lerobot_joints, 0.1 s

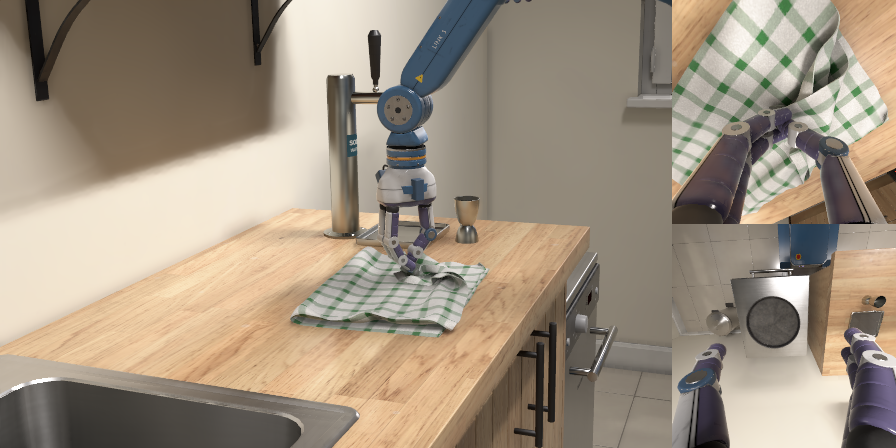R joints 164 1 84 -1 -79 -90, 532 -233 1334, 0 0 -100, 0 100 0, 126, tips 0 -75 146, 12 74 147, -12 74 147. L joints 124 30 87 -27 -35 45, 552 408 947, 0 0 -100, -67 -74 0, 0, tips 0 1 144, 12 1 145, -12 -2 146. Torso joints 838. Camera 76 1709 1340, 40 -88 -23, -91 -41 -4
{"right_j1.pos": 164.5, "right_j2.pos": 1.3, "right_j3.pos": 84.4, "right_j4.pos": -1.2, "right_j5.pos": -79.2, "right_j6.pos": -90.3, "right_grip.pos": 100, "right_thumb_x.pos": 0.0, "right_thumb_y.pos": -74.9, "right_thumb_z.pos": 145.6, "right_index_x.pos": 11.5, "right_index_y.pos": 73.6, "right_index_z.pos": 146.7, "right_middle_x.pos": -11.5, "right_middle_y.pos": 73.6, "right_middle_z.pos": 146.7, "left_j1.pos": 123.8, "left_j2.pos": 29.9, "left_j3.pos": 87.0, "left_j4.pos": -27.3, "left_j5.pos": -35.2, "left_j6.pos": 44.8, "left_grip.pos": 0, "left_thumb_x.pos": 0.0, "left_thumb_y.pos": 1.3, "left_thumb_z.pos": 144.4, "left_index_x.pos": 11.5, "left_index_y.pos": 0.5, "left_index_z.pos": 145.1, "left_middle_x.pos": -11.5, "left_middle_y.pos": -1.7, "left_middle_z.pos": 146.1, "t1.pos": 838.4}

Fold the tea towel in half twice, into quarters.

{"right_j1.pos": 164.5, "right_j2.pos": 1.3, "right_j3.pos": 84.3, "right_j4.pos": -1.2, "right_j5.pos": -79.2, "right_j6.pos": -90.3, "right_grip.pos": 100, "right_thumb_x.pos": 0.0, "right_thumb_y.pos": -74.9, "right_thumb_z.pos": 145.6, "right_index_x.pos": 11.5, "right_index_y.pos": 73.6, "right_index_z.pos": 146.8, "right_middle_x.pos": -11.5, "right_middle_y.pos": 73.6, "right_middle_z.pos": 146.8, "left_j1.pos": 123.7, "left_j2.pos": 29.8, "left_j3.pos": 86.6, "left_j4.pos": -27.0, "left_j5.pos": -35.4, "left_j6.pos": 44.5, "left_grip.pos": 0, "left_thumb_x.pos": 0.0, "left_thumb_y.pos": -18.8, "left_thumb_z.pos": 131.8, "left_index_x.pos": 11.5, "left_index_y.pos": 15.3, "left_index_z.pos": 136.6, "left_middle_x.pos": -11.5, "left_middle_y.pos": 15.9, "left_middle_z.pos": 136.4, "t1.pos": 838.4}
